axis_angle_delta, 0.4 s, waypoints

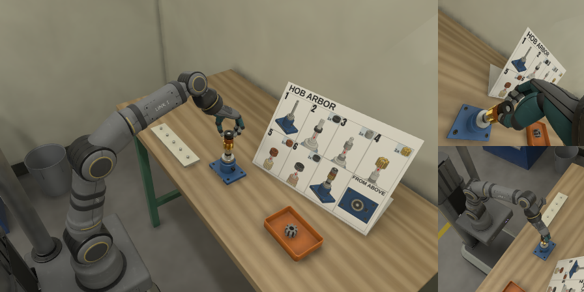R 535 18 165, 0 0 -100, 90 -43 0, 24, tips 13 21 104, 20 57 105, 5 58 105. Base. Camera 60 -607 781, 44 62 -65, 82 -57 1

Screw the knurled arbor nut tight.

position: 0.0 0.1 0.1; rotation: 0.00 0.00 -1.00 20.1; gripper: 0.9; thumb: 0.1 0.7 -0.2; index: -0.1 -0.5 -0.1; middle: 0.0 -0.5 -0.1
